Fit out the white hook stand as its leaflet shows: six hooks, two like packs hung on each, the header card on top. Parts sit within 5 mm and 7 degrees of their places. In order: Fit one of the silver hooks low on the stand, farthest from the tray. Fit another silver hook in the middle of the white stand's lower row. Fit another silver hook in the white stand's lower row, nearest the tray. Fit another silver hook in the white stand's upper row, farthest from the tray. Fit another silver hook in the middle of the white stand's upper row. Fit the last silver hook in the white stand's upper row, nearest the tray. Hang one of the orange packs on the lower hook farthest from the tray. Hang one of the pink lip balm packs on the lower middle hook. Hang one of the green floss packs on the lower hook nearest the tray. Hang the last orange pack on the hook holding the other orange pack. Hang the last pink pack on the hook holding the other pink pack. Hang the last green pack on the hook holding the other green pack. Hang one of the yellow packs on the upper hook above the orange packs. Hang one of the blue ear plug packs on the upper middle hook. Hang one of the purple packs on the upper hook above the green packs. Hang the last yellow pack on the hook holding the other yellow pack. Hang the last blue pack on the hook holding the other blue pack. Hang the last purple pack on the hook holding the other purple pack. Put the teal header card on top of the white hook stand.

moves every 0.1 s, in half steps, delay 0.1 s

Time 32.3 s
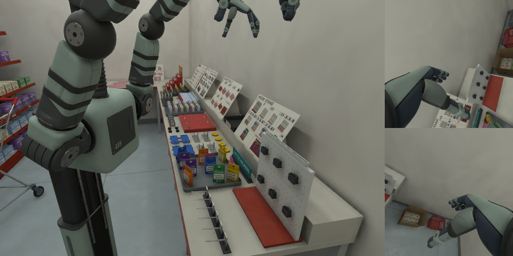C522 R527494344500600500596500472081t513490603i518589604m503589605r489590602e454500367 L543499450500600500404501528081t513510603i518411604m503411605r489410602e467493470

E524516
E555537
E586557
E602568
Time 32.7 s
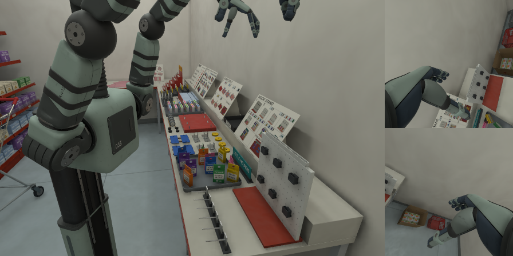C522 R527494344500600500596500472081t513490603i518589604m503589605r489590602e454500367 L543499450500600500404501528081t513510603i518411604m503411605r489410602e467493470

E598565
E574549
hold
hold
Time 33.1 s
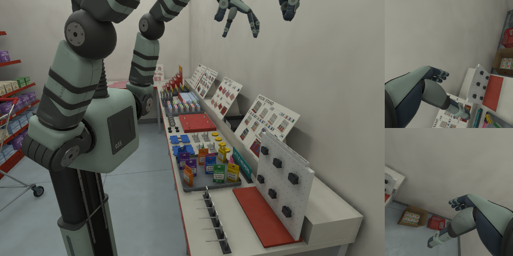C522 R527494344500600500596500472081t513490603i518589604m503589605r489590602e454500367 L543499450500600499404501528081t513510603i518411604m503411605r489410602e467493470

hold
hold
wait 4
Li501500500r500507501
Lm501500500r500532497
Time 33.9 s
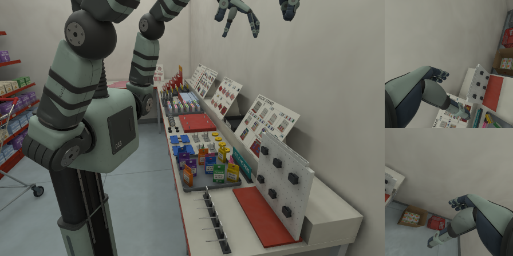C522 R527494344500600500596500472081t513490603i518589604m503589605r489590602e454500367 L543499450500600499404501528081t513510603i518411604m503411605r489410602e467493470

Li502500500m502500500r501553476
Lr502546460
Lr501522459
hold
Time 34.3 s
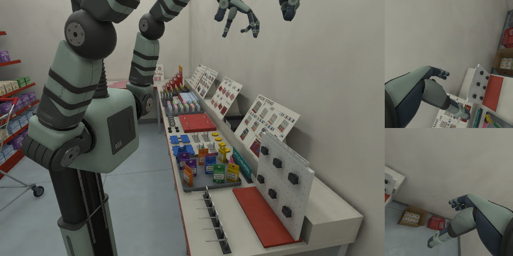C522 R527494344500600500596500472081t513490603i518589604m503589605r489590602e454500367 L543499450500600499404501528081t513510603i520411604m505411605r491466572e467493470

Lr501499491
Lr500500497
L498510496500498500500t500497501i500506501m500503500r500500499
L496530486499496497500t500493501i500510501m500507500
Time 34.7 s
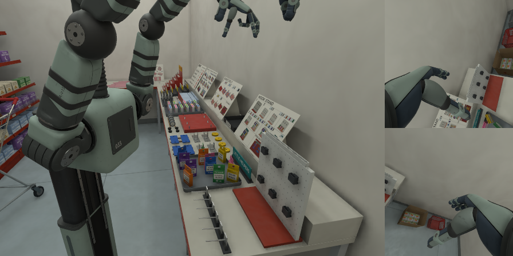C522 R527494344500600500596500472081t513490603i518589604m503589605r489590602e454500367 L543499450501600500404501527081t513511603i520411604m505411605r491466556e467492471

L495554476499492497500t500490501i500511501m500510500
L492574470501490498500t500489500i500510500m500511500
L493586464500488496500t500490500i500510500m500511500
L493590459500488493500t500490500i500510500m500511500
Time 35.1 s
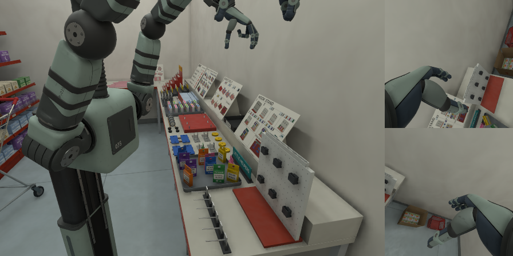C522 R527494344500600500596500472081t513490603i518589604m503589605r489590602e454500367 L542512444502600500402502521062t513499604i520426606m505423605r491466556e468493484

L493592457499488495500t500489500i500511500m500511500
L493594457500488496500t500489500i500511500m500511500
L493598457499488497500t500489500i500511500m500511500
L492596458499490497500t500490500i500506500m500511500
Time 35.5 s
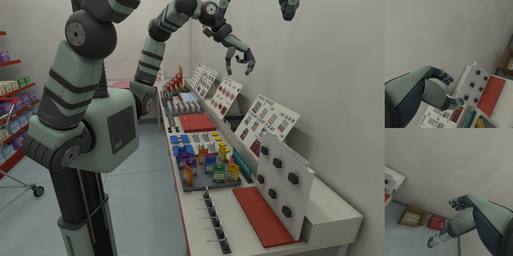C522 R527494344500600500596500472081t513490603i518589604m503589605r489590602e454500367 L542532435506600500401506512036t513486605i520439606m505436605r491466556e474495489

L491596463499490497500t500490500i500506500m500505500
L490596465499490497500t500497500m500505500
L489598466499490497500t500496500
L489600466499492497500t501491497i499506498m500506498r500500499
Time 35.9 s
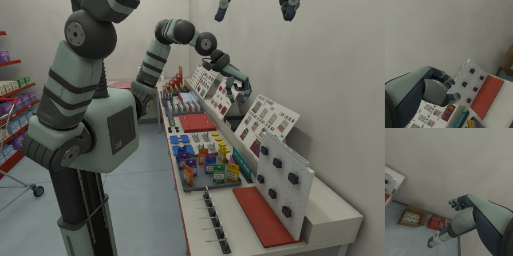C522 R527494344500600500596500472081t513490603i518589604m503589605r489590602e454500367 L541553427508600500400507505019t513477605i520446606m505445605r491466556e481498484

L489598466499492497500t500499500i500501500m500501500e543522453
L488596468499492497500t499500500e544526447
L488598468499494497500
L487598470500494500500t500501500r500500501
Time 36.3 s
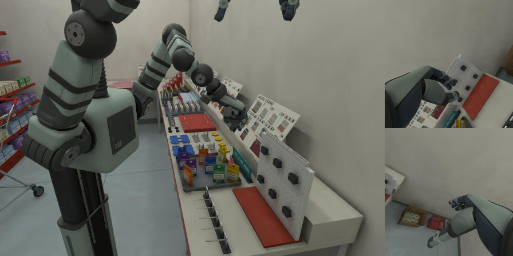C522 R527494344500600500596500472081t513490603i518589604m503589605r489590602e454500367 L539575420510600501400510499014t513474604i520448606m505447605r491466555e489503473

L486598471500494500500i500499500
L486600469499494497500
L487600470499494497500
L487598470499494497500
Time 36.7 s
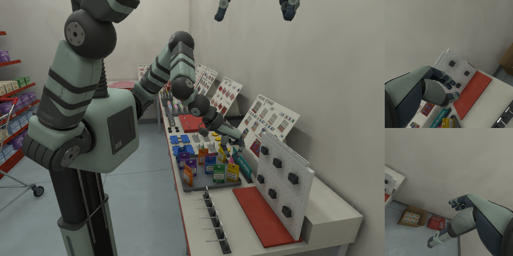C522 R527494344500600500596500472081t513490603i518589604m503589605r489590602e454500368 L537597413510599501401511494015t513475604i520447606m505447605r491466556e495511457

L487598470499494497500
L487598470499494497500e522574425
L489598471499492497500e518580432
L488598472
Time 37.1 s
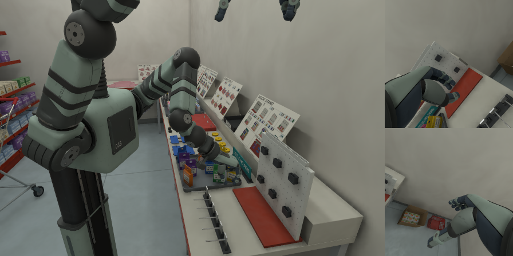C522 R527494343500600500596500472081t513490603i518589604m503589605r489590602e454500367 L535618406512599502401512490016t513475604i520447606m505447605r491466556e500526441

L488598472501494498500
L487598470499494497500e506598446
L488594472499494497500e509602461
L491588476498494499500e502596469
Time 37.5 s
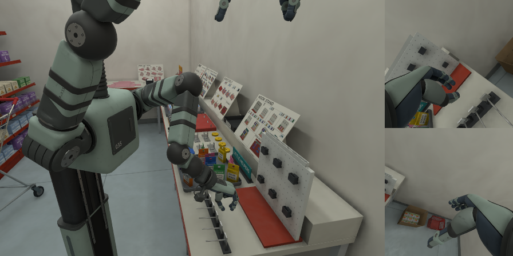C522 R527494343500600500596500472081t513490603i518589604m503589605r489590602e454500367 L533640399513599502402513485016t513475604i520447606m505447605r491466556e501546429

L493574484e499580478
L495556493e502560492
L497534501e504540498
Le501520498
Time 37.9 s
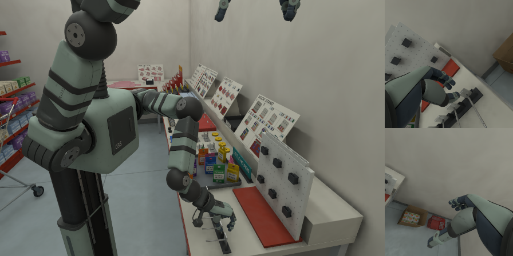C522 R527494343500600500596500472081t513490603i518589604m503589605r489590602e454500368 L532654396513599502402513483016t513475604i520447606m505447605r491466556e500560426

hold
hold
hold
hold
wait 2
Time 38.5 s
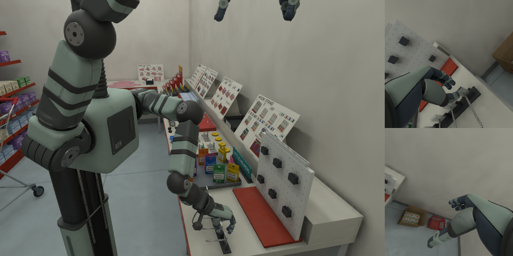C522 R527494343500600500596500472081t513490603i518589604m503589605r489590602e454500368 L532655396513599502402514483016t513475604i520447606m505447605r491466556e501560427

hold
L504510505501498498500
L510524506501496498500
L507530504
L502526504e504530505
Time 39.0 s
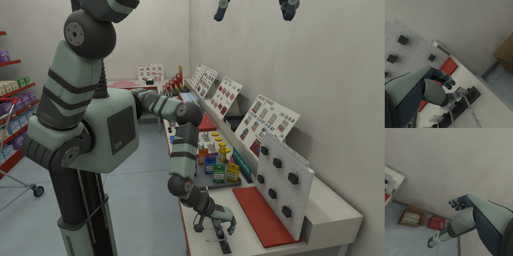C522 R527494343500600500596500472081t513490603i518589604m503589605r489590602e454500368 L534659396514599503403514481016t513475604i520447606m505447605r491466556e500564426

L498516503
hold
hold
hold
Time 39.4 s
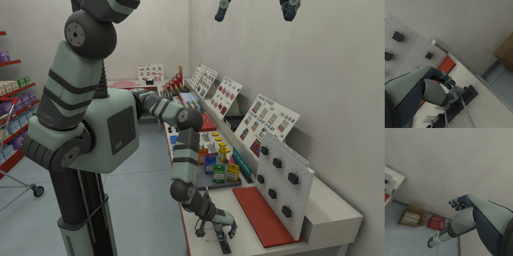C522 R527494343500600500596500472081t513490603i518589604m503589605r489590602e454500367 L534662396514599503403514481016t513475604i520447606m505447605r491466556e501566426

hold
L499498502i500503500m500502500
Lt500496501i500506500m500505500
Li500506500m500505500
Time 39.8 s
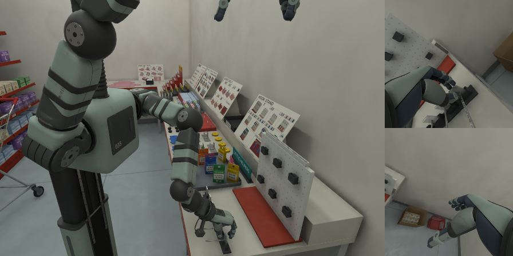C522 R527494343500600500596500472081t513490603i518589604m503589605r489590602e454500367 L534662396514599503403514481013t513474604i520449606m505449606r491466556e501566426

Lt500496500i500506500m500506500
Lt500494500i500506500m500506500
Lt500494500i500506500m500506500
Lt500494500
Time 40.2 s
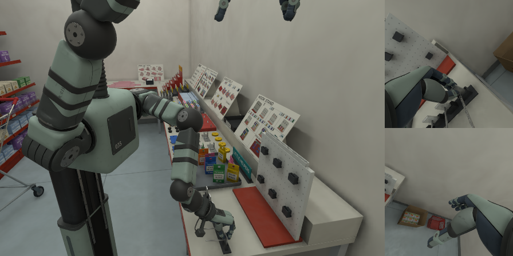C522 R527494343500600500596500472081t513490603i518589604m503589605r489590602e454500367 L534662396514599503403514481002t513469605i520456606m505455606r491466556e501566426

Lt500494497i499504498m500502498r500500499
Lt501489495i498506498m499504497r500500497
Lt502484493i498508497m499507496
Lt502485494
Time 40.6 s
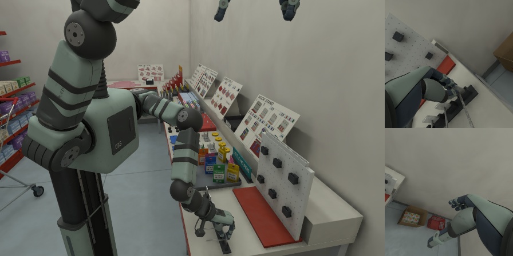C522 R527494343500600500596500472081t513490603i518589604m503589605r489590602e454500367 L534662396514599503403514481000t513468604i520456606m505456605r491466554e501566426

L499494502i498509496r500500498
L499476502i497508497r500500498
L499456502r500500498
L504438505r500500498
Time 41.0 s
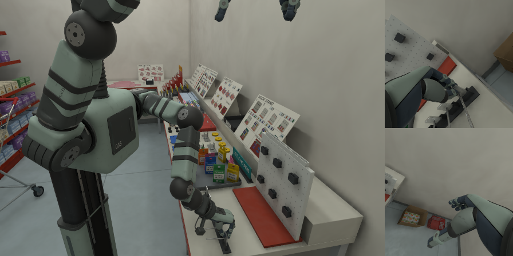C522 R527494343500600500596500472081t513490603i518589604m503589605r489590602e454500367 L534657396514599503403514482000t513468604i520457606m505456605r491466551e501563427

L514428508499500497500
L538428517500500493500r500499498
L560436528503500488500
L577446535504502481500
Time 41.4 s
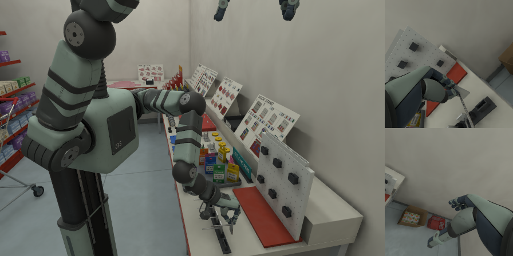C522 R527494343500600500596500472081t513490603i518589604m503589605r489590602e454500367 L542643399519598503404519482000t513468604i520457606m505456605r491465549e504551432

L583454536505502480500r500499498
L583458536504502481500
L583460536504502481500
L581468535504502481500
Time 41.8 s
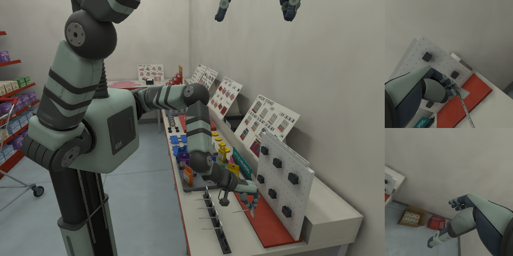C522 R527494343500600500596500472081t513490603i518589604m503589605r489590602e454500367 L560633407533594506407533484000t513468604i520457606m505456605r491464547e507547437

L581476532503502483500
L581486528503502488500
L575496522500502493500
L557504517
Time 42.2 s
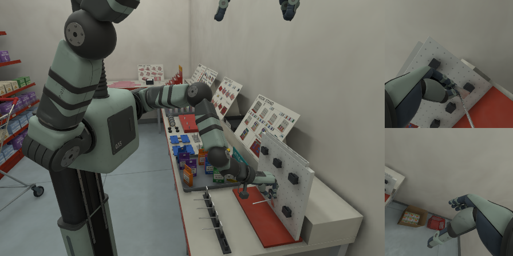C522 R527494344500600500596500472081t513490603i518589604m503589605r489590602e454500367 L578630412541591507410542486000t513468604i520457606m505456605r491464547e509548441

L541506512499500497500
L519502506
hold
hold
